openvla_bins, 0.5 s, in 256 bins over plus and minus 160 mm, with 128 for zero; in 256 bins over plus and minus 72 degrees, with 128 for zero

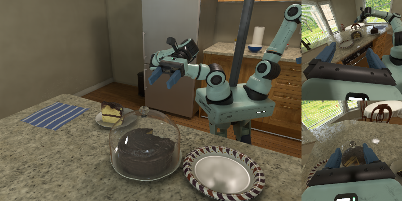R 35 -66 766, -54 65 -53, -81 -23 54, 66. L 706 -185 958, -90 26 -36, -36 2 93, 94. Camera 532, -2 -91 -42

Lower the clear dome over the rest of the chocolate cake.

127 129 128 128 128 128 179 128 128 128 128 128 128 255
